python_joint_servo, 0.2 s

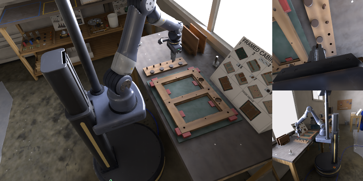R joints -26 39 89 1 53 27, 465 204 95, -1 1 -100, 1 100 1, 8. Torso joints 488. Base. Camera 5 -637 846, 14 66 -74, 94 -32 -10
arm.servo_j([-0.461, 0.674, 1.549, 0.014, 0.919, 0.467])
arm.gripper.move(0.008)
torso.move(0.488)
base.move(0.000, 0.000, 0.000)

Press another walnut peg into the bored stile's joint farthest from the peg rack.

arm.servo_j([-0.359, 0.656, 1.586, 0.005, 0.900, 0.369])
arm.gripper.move(0.000)
